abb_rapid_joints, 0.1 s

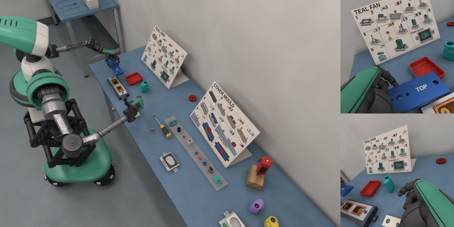R joints -8 69 3 108 121 -42 1, 454 -254 128, -8 82 -56, 100 10 1, 52, tips 15 1 125, 15 92 125, 6 44 74, -10 40 66, -22 39 60. L joints 26 47 -24 119 44 -68 47, 503 162 106, 2 -36 -93, -100 -1 -1, 36, tips 14 -11 124, 15 -78 125, 6 -45 63, -10 -43 56, -22 -42 50. Torso joints 254. Base. Camera 127 -1240 1237, 34 54 -77, 86 -52 1
T_ROB_R: MoveAbsJ [-8.1,68.6,3.2,107.8,121.5,-41.9,1.4], vmax, fine, tool0;
T_ROB_R: g_MoveTo 51.6;
T_ROB_R: Set_thumb [15.3,1.3,124.5];
T_ROB_R: Set_index [15.1,92.2,125.4];
T_ROB_R: Set_middle [6.4,43.8,74.2];
T_ROB_R: Set_ring [-9.7,40.4,66.2];
T_ROB_R: Set_little [-21.6,39.5,59.6];
T_ROB_L: MoveAbsJ [26.3,47.4,-24.2,119.4,43.9,-68.3,47.5], vmax, fine, tool0;
T_ROB_L: g_MoveTo 35.8;
T_ROB_L: Set_thumb [14.0,-10.6,124.4];
T_ROB_L: Set_index [14.7,-77.7,125.3];
T_ROB_L: Set_middle [6.4,-45.2,62.8];
T_ROB_L: Set_ring [-10.0,-43.4,55.6];
T_ROB_L: Set_little [-21.8,-41.7,50.5];
Set_torso [254.1];
Set_base [0.0,0.0,0.0];

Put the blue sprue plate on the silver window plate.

T_ROB_R: MoveAbsJ [-8.3,68.6,3.4,107.9,121.5,-41.9,1.4], vmax, fine, tool0;
T_ROB_R: g_MoveTo 51.8;
T_ROB_R: Set_thumb [15.4,1.4,124.5];
T_ROB_R: Set_index [14.4,91.5,125.3];
T_ROB_R: Set_middle [6.4,43.8,74.3];
T_ROB_R: Set_ring [-9.7,40.4,66.3];
T_ROB_R: Set_little [-21.2,39.4,58.9];
T_ROB_L: MoveAbsJ [30.9,39.7,-31.2,120.6,35.9,-74.0,52.9], vmax, fine, tool0;
T_ROB_L: g_MoveTo 20.7;
T_ROB_L: Set_thumb [16.0,-32.0,121.5];
T_ROB_L: Set_index [17.0,-56.0,120.8];
T_ROB_L: Set_middle [6.4,-44.8,63.2];
T_ROB_L: Set_ring [-10.4,-42.8,55.6];
T_ROB_L: Set_little [-21.3,-41.7,50.5];
Set_base [0.0,0.1,0.0];
